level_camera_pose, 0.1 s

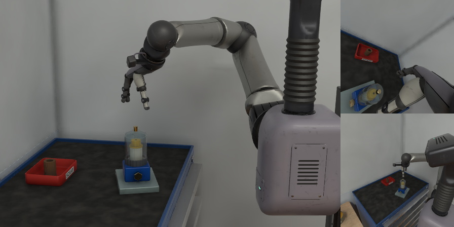R -86 313 1303, 0 100 0, -59 -1 81, 81, tips 13 -11 103, 20 88 105, 5 90 105, -8 34 55. Base. Camera 532, 0 25 97, 100 0 0
R478578576500600500441499581081t500500500i500500500m500500500r500500500 B500500500

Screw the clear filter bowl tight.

R478577576499600501438499578081i500502500
